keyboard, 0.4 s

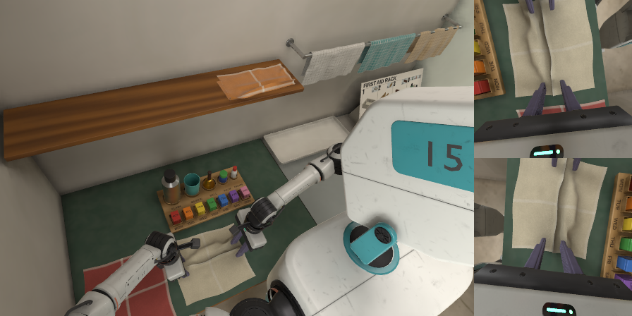R 117 1009 379, -19 98 -8, -39 0 92, 38. L -66 1008 302, 20 98 8, 39 0 -92, 38. Base. Camera 1792, 9 79 61, 99 -12 0

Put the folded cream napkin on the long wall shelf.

R> f6 L> f6
